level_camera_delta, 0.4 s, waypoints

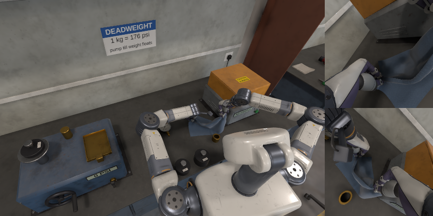R 392 817 737, 7 98 -16, -41 17 90, 0, tips 17 42 126, 22 52 126, 8 51 127, -12 47 122, -28 49 109. L 220 916 780, 0 100 -2, -19 -2 -98, 0, tips 15 -41 125, 22 -52 126, 4 -50 125, -13 -47 121, -28 -49 109. Base. Camera 1854, 1 72 70, 100 -1 0

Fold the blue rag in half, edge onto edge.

R500496500500500500500t504543476i496474488m497486492r500501500l500500500 L479435453494472500500t506460477i497526487m501511494r500500500l500499500 B500500500
